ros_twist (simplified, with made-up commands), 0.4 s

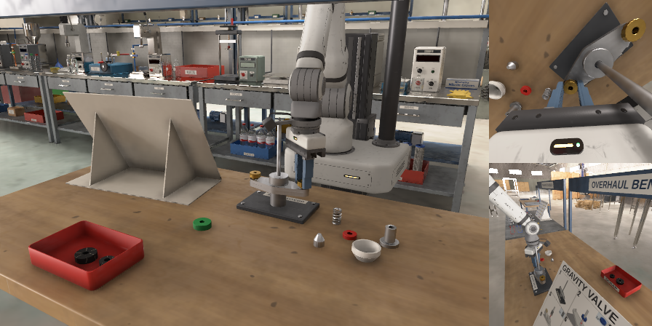R 457 79 85, 0 0 -100, -64 -77 0, 26. Base. Camera 1275 421 420, -81 -50 -31, -52 85 -1

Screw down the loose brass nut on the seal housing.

twist: {linear: {x: 0.000, y: 0.000, z: 0.000}, angular: {x: 0.00, y: 0.00, z: -1.06}}
gripper: {position: 0.000}
cmd_vel: {linear: {x: 0.000, y: 0.000}, angular: {z: 0.000}}
